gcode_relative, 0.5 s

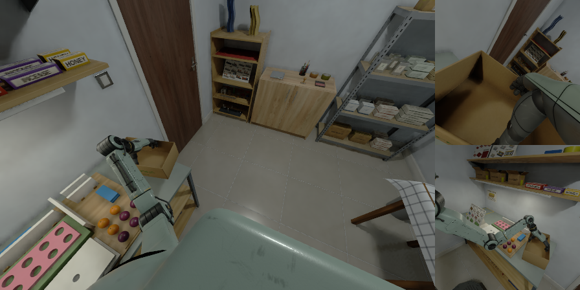R 649 -360 214, 0 0 -100, 22 -98 0, 115, tips 18 -16 144, 27 137 142, 6 129 145, -16 137 139. Base. Head -66 49. Camera 62 -72 882, 27 -60 -75, -91 -41 0

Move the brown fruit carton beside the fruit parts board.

G91 G1 X8.9 Y17.3 Z0.0 A0.0 B0.1 C1.5 S115.2
M100 (base) 0.0 0.0 -1.3
